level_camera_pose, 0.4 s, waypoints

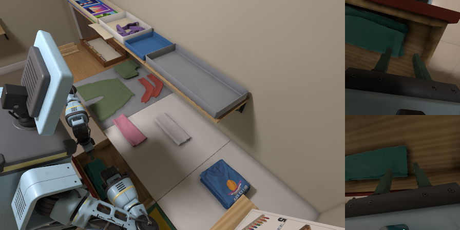R -294 1086 403, -16 99 5, 63 14 -76, 48. L -464 1085 608, 3 99 -17, -64 14 75, 48. Base. Camera 1831, 3 75 66, 100 -3 0
R427772351484599505563514424048 L384771402503599483436514575048 B500500500

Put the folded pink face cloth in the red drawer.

R429762358478598501562515423048 L388762407497598478436515575048
